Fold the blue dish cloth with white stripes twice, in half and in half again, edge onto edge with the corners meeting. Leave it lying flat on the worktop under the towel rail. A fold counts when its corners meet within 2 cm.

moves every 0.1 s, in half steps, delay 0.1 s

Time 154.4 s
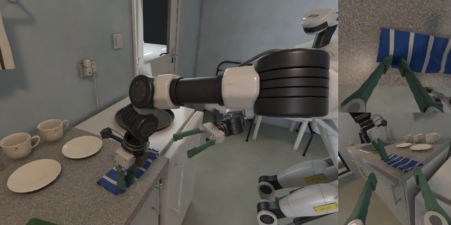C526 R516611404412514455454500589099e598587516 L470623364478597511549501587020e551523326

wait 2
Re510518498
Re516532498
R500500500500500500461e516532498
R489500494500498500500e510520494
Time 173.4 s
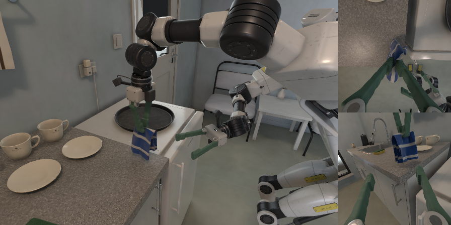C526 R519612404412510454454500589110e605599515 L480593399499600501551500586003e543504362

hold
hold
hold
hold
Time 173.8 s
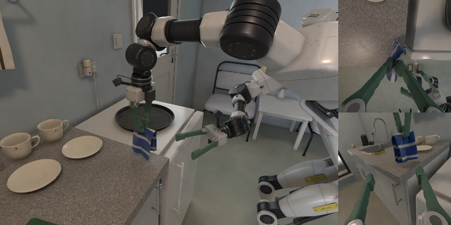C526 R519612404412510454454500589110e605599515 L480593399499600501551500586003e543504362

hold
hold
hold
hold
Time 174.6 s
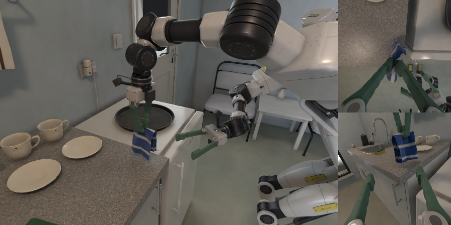C526 R519612404412510454454500589110e605599515 L480593399499600501551500586003e543504362

hold
hold
hold
hold
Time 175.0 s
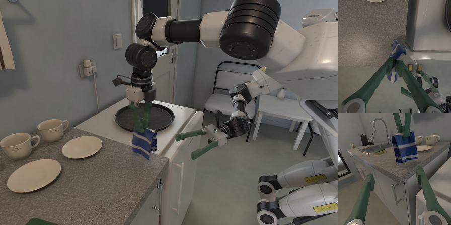C526 R519612404412510454454500589110e605599515 L480593399499600501551500586003e543504362

hold
L495514493501500502500
L489528483
L481538469501500502500
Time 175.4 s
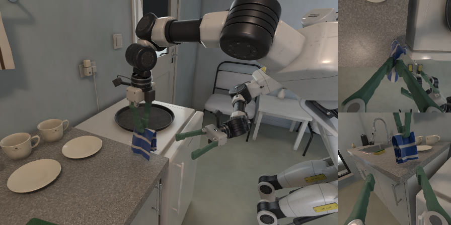C526 R519612404412510454454500589110e605599515 L479595398498600501551500586003e543505361

L474542456
L469540448
L465534445
L469528448
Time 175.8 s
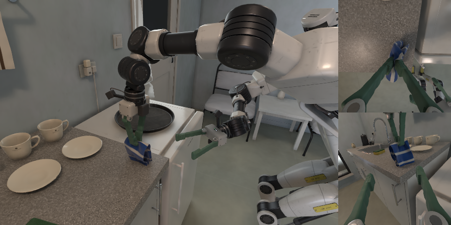C526 R519612404412511454454500589110e605599515 L472604387498600502551500586003e541511358

L474522456
L485512474
hold
hold
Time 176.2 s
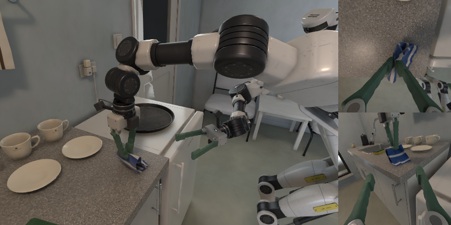C526 R519612404412511454454500589110e605599515 L469608381498600502551500586003e540514358

L501500502
hold
hold
hold
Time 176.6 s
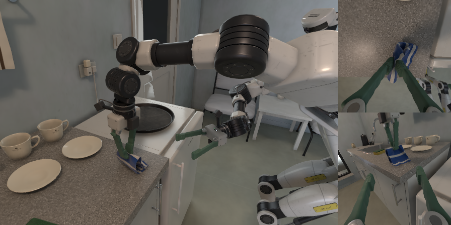C526 R519612404412510454454500589110e605599515 L469608381498600501551500586003e540514358

L500502500
hold
hold
hold
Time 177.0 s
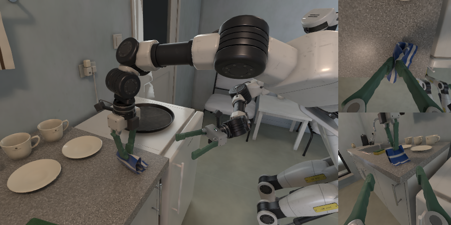C526 R519612404412510454454500589110e605599515 L469608381498600502551500586003e540514358

hold
hold
hold
hold
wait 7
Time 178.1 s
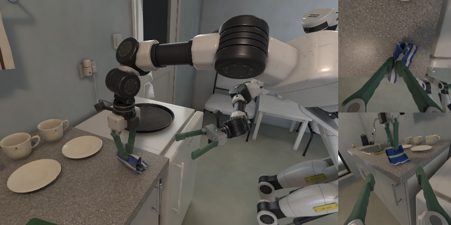C526 R519612404412510454454500589110e605599515 L469608381498600501551500586003e540514358

hold
hold
hold
hold
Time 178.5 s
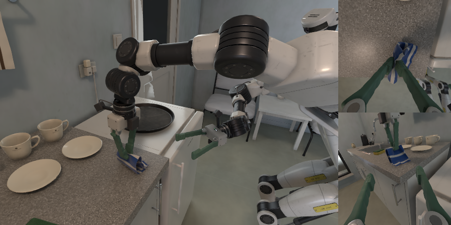C526 R519612404412510454454500589110e605599515 L469608381498600501551500586003e540514358

hold
hold
hold
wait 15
L491512488505500496500
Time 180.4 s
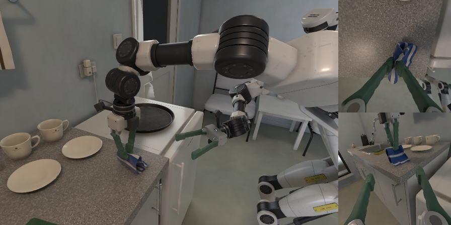C526 R519612404412510454454500589110e605599515 L469608381498600501551500586003e540514358

L483524474512500493500
L481536469518500491500
L482540471520500492500
L485536478517500495500
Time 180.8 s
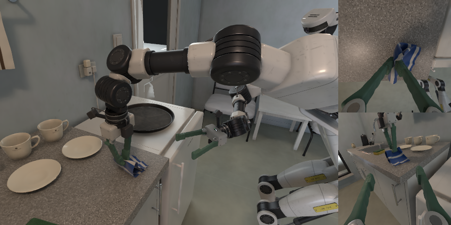C526 R519612404412511454454500589110e605599515 L466614376504599512551488585003e537523361

L490528487514500497500
L497516493
hold
L500500500500500500500
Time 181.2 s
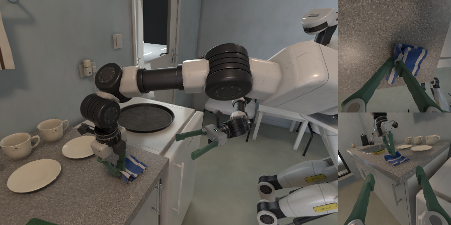C526 R519612404412511454454500589110e605599515 L464619373506598520551480584003e535528360

hold
hold
hold
hold
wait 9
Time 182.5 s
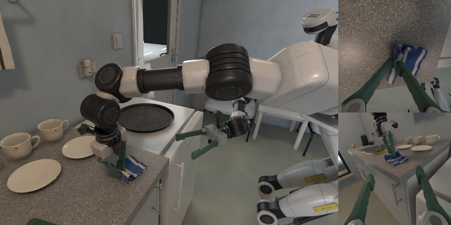C526 R519612404412510454454500589110e605599515 L464619373506598520551480584003e535528361

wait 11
L501506502504500499500
L501510504507500495510
L501506502505500496509
L499498503502500499519
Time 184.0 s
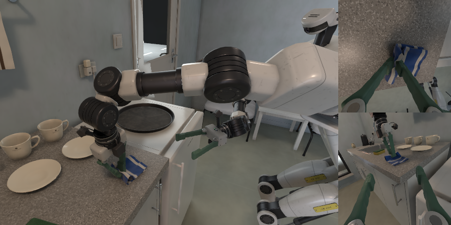C526 R519612404412511454454500589110e605599515 L464620373508597523550476583007e535530363

L500494500
L502492499500500500522
L500484500
L500470500500500500527
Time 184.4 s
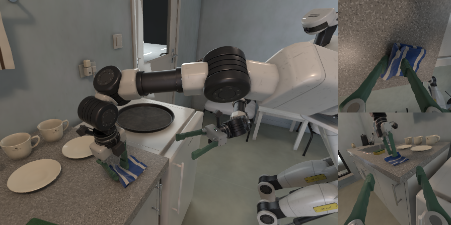C526 R519612404412510454454500589110e605599515 L464618373508597523550476583035e535529363

L506440500498500501500
L517416500494500502500
L537412501493500503500
L549422500492500501500
